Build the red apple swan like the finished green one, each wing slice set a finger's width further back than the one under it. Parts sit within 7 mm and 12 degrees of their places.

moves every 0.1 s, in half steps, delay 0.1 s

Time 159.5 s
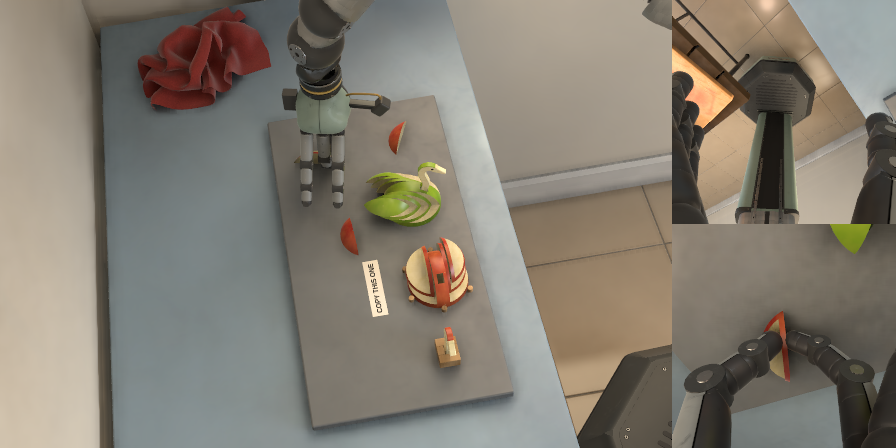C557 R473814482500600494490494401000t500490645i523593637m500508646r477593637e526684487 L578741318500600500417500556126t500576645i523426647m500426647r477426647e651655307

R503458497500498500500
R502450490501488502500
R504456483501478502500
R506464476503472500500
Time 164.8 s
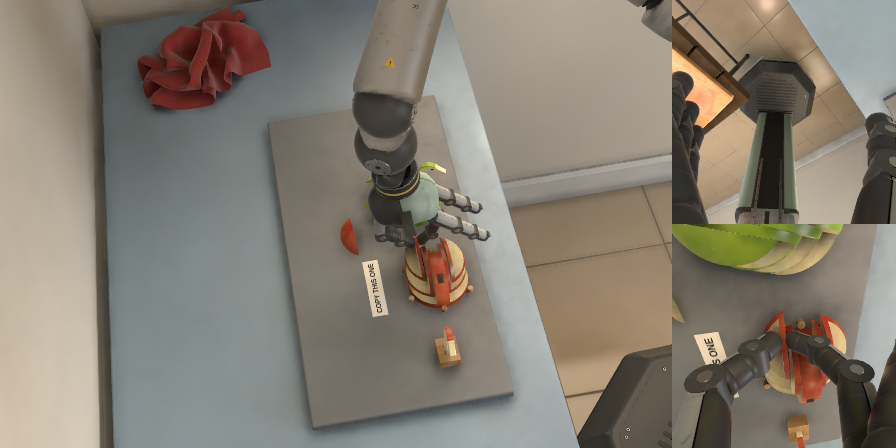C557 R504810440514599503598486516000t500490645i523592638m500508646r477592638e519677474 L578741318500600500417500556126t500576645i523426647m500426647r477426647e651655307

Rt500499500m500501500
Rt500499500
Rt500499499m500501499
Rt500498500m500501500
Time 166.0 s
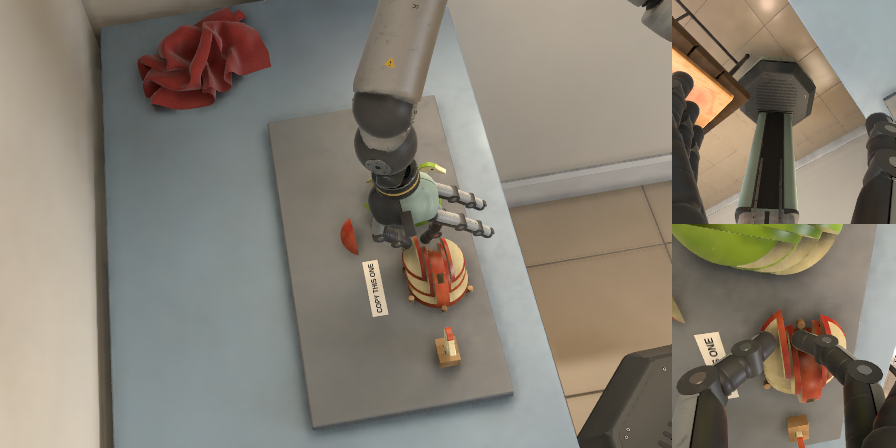C557 R504810440514599503598486516011t500485645i523599632m500513647r477599632e519677474 L578741318500600500417500556126t500576645i523426647m500426647r477426647e651655307

R503498503
R502496506500502500500i500501499r500501499
R502496511500500500500
R500496516502496499500
R499500517500494497500
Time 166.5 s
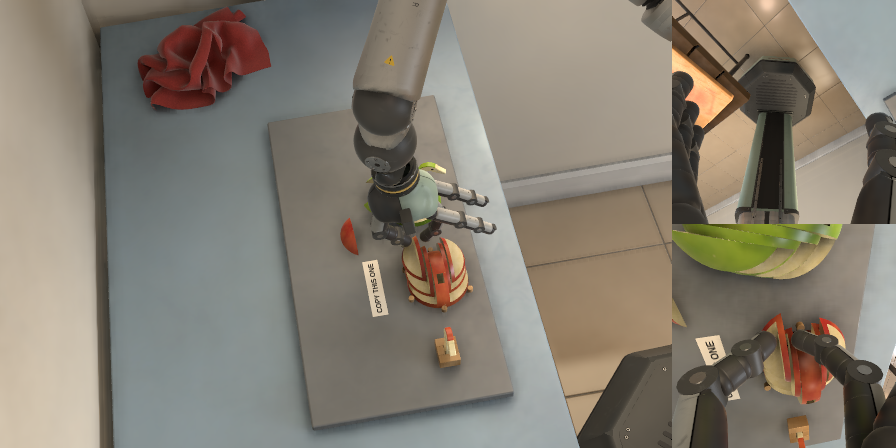C557 R504810442514599504598485515011t500485645i523602630m500513647r477602630e519676474 L578741318500600500417500556126t500576645i523426647m500426647r477426647e651655307

R499504517500494497500
R499508517499494498500
R501510513499494498500
R502508509502494499500
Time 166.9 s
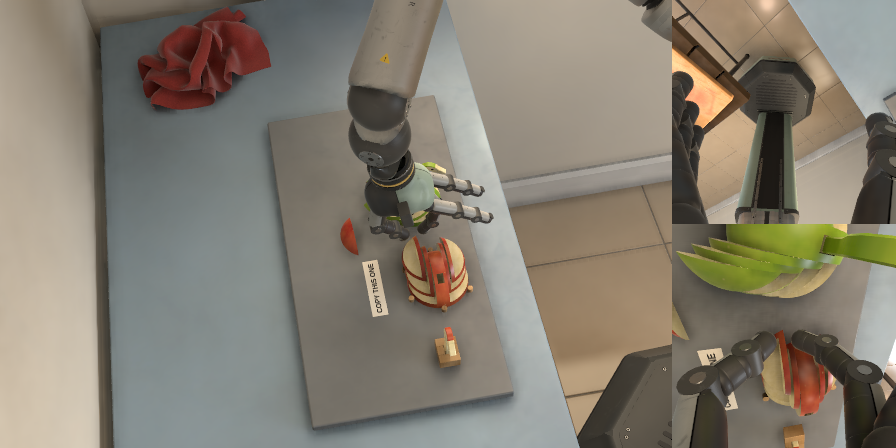C557 R503811445516599504597484520011t500485645i523602629m500513647r477602629e519676474 L578741318500600500417500556126t500576645i523426647m500426647r477426647e651655307

R501506504
R501504502500500500500
hold
hold
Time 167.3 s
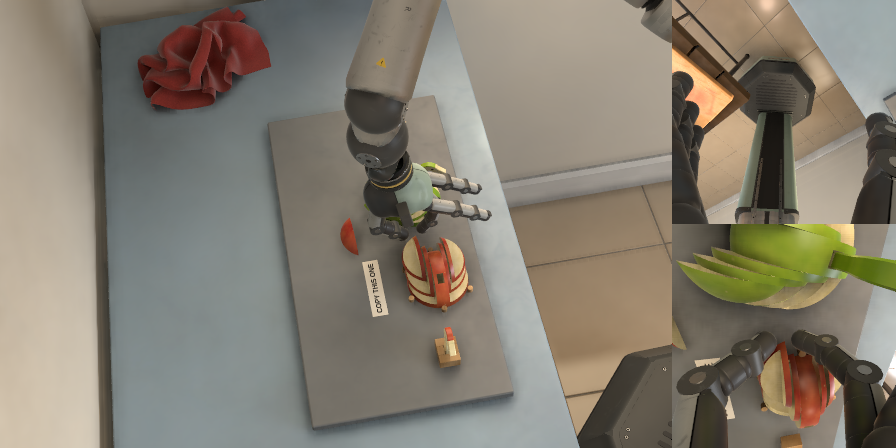C557 R503813446517598505596482522011t500485645i523602629m500513647r477602629e518678474 L578741318500600500417500556126t500576645i523426647m500426647r477426647e651655307

hold
R502498496
R499498493498498501500
R501500492
R503500492
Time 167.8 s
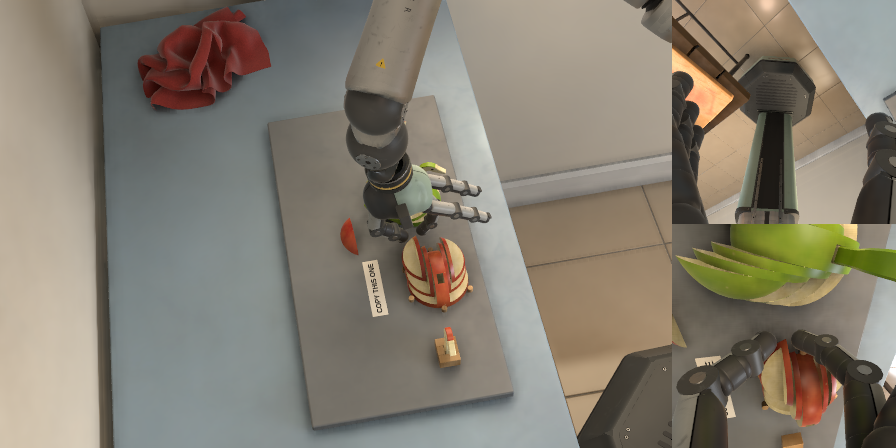C557 R503813445517599505596483522011t500485645i523602629m500513647r477602629e518678474 L578741318500600500417500556126t500576645i523426647m500426647r477426647e651655307

R505498493
R505496493
R505498493
R503498495
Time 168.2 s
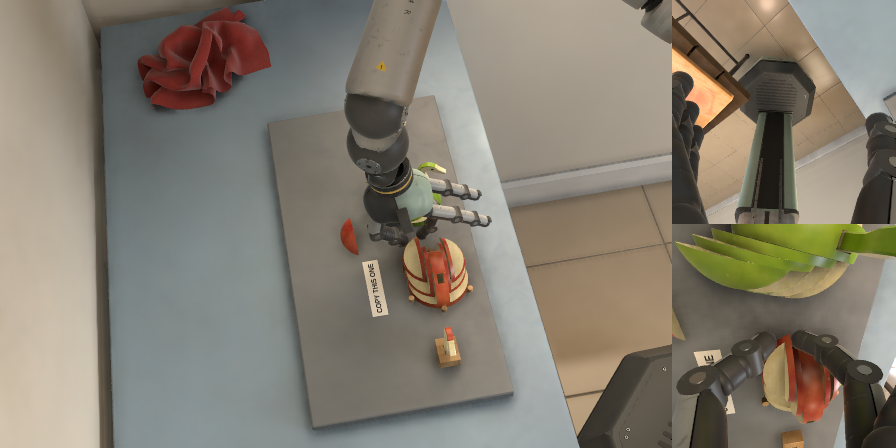C557 R503814444516599504596483523011t500485645i523602629m500513647r477602629e518679474 L578741318500600500417500556126t500576645i523426647m500426647r477426647e651655307

R503498497
R504498499
R504498499
hold
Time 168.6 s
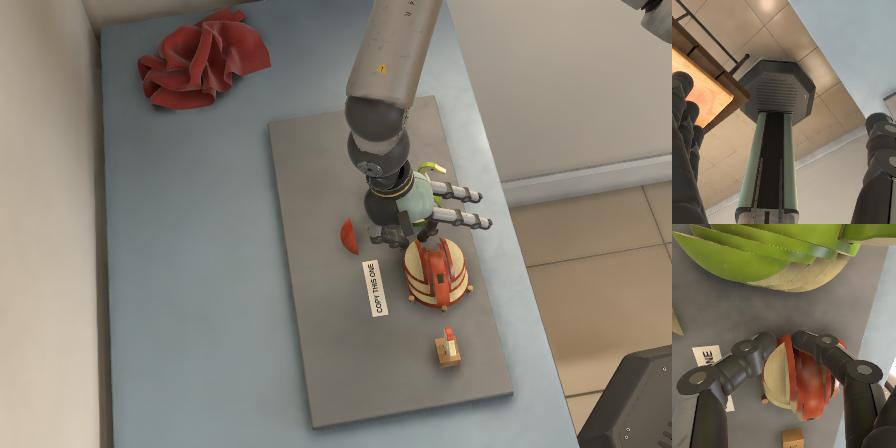C557 R503814443516599504596483523011t500485645i523602629m500513647r477602629e518680474 L578741318500600500417500556126t500576645i523426647m500426647r477426647e651655307

hold
R503494503
R502488506
R502476511500504500500
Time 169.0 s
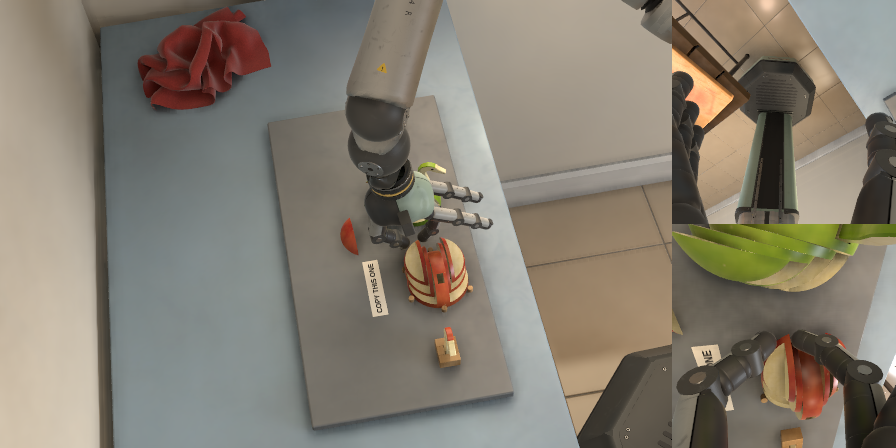C557 R504813443516599504596483523011t500485645i523602629m500514647r477602629e518679474 L578741318500600500417500556126t500576645i523426647m500426647r477426647e651655307

R502464514500508500500
R499458511500516500500
R499460511500524500500
R496470514500536500500
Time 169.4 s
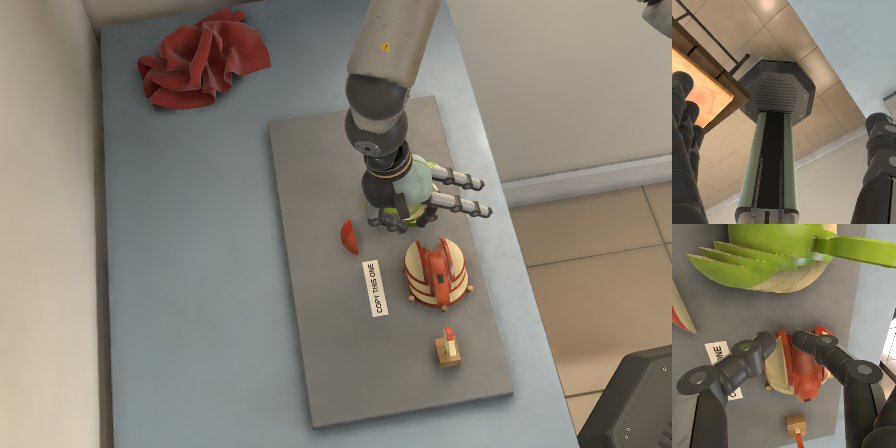C557 R503807445517599503597483516011t500485645i523602629m500514647r477602629e521672474 L578741318500600500417500556126t500576645i523426647m500426647r477426647e651655307

R495480512499546498500
R493484514500550497500
R493486514500550497500
R492490512500548497500
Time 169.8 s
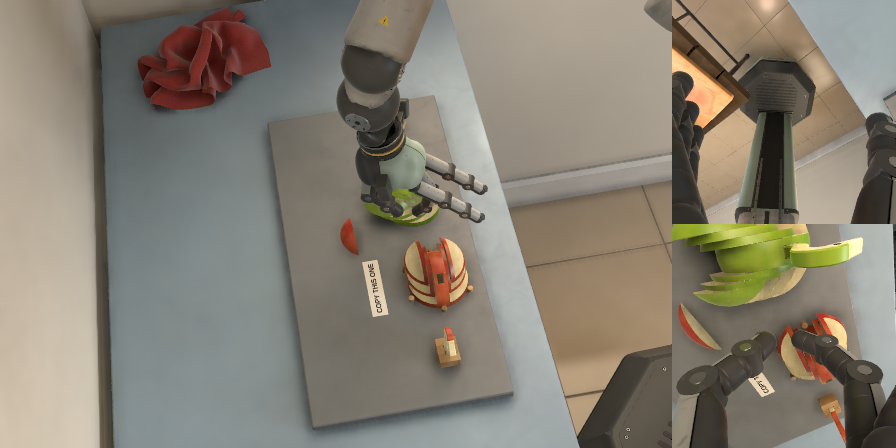C557 R501802448518598497596482481011t500485645i523602629m500514647r477602629e525668477 L578741318500600500417500556126t500576645i523426647m500426647r477426647e651655307

R491492514500548497500
R492492515500550500500
R493492517500550500500
R494494518499550498500
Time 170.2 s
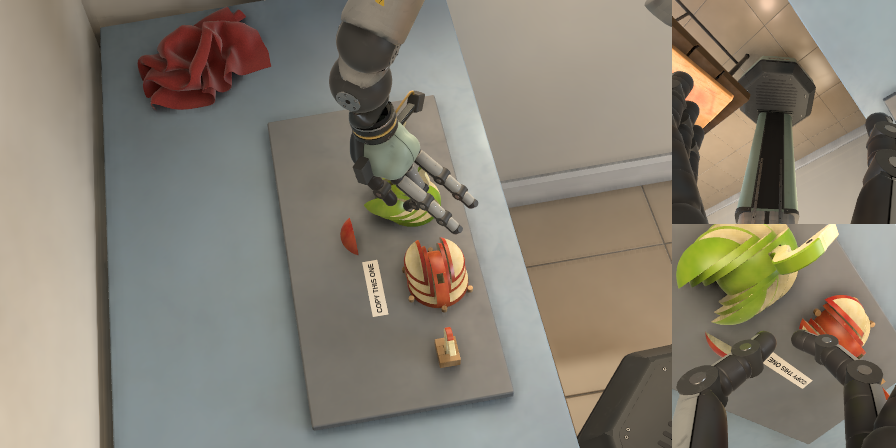C557 R499801450517598491585481450011t500485645i523602629m500514647r477602629e527668481 L578741318500600500417500556126t500576645i523426647m500426647r477426647e651655307

R493496519499548498500
R494496521497548497500
R494496521497548497500
R494496524499550498500
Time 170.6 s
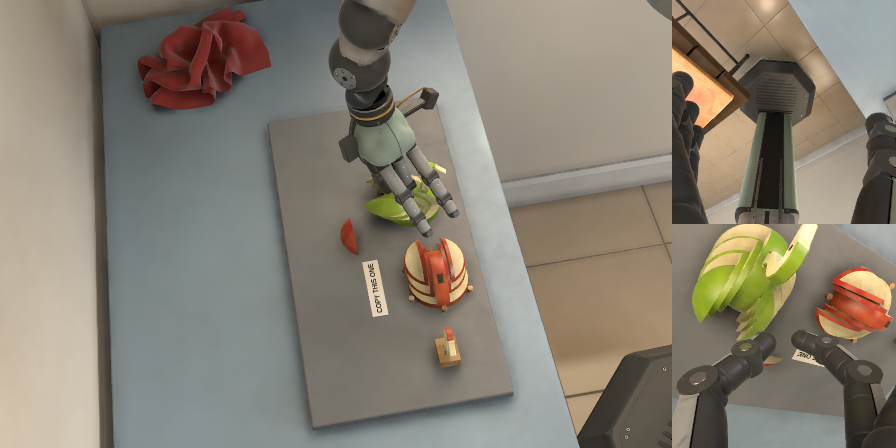C557 R497800454515598484560479423011t500485645i523602629m500514647r477602629e531668485 L578741318500600500417500556126t500576645i523426647m500426647r477426647e651655307

R497496524497550500500
R497496527496550498500
R497498527497548497500
R497498527497548497500
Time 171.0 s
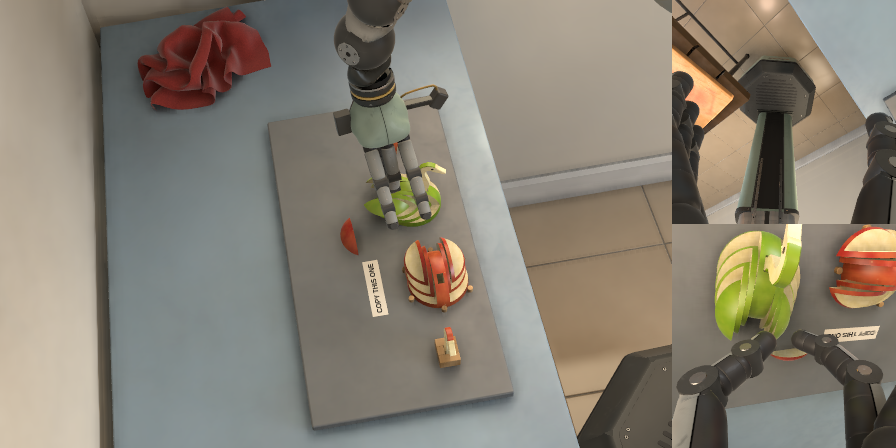C557 R495799460508597477523476406011t500485645i523602629m500514647r477602629e535668490 L578741318500600500417500556126t500576645i523426647m500426647r477426647e651655307

R497496524497548500500
R498496525497550500500
R500498524496550498500
R501498523494548500500
